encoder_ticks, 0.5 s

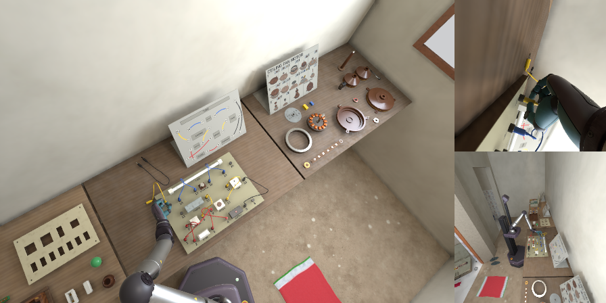R joints -47 54 -28 115 28 -47 -58, 598 101 43, 66 -61 -44, 69 73 2, 0, tips 17 36 105, 19 56 108, 7 45 63, -10 44 56, -22 42 50. Torso joints 642. Base. Camera 276 1 1323, 35 -21 -91, -31 -95 9
1511,2666,1731,3361,2370,1516,1383,0,17,36,105,19,56,108,7,45,63,-10,44,56,-22,42,50,642,0,0,2048

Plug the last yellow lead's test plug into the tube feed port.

1513,2675,1733,3358,2369,1515,1384,0,20,54,95,23,39,96,7,45,63,-10,43,56,-22,42,50,642,0,0,2048
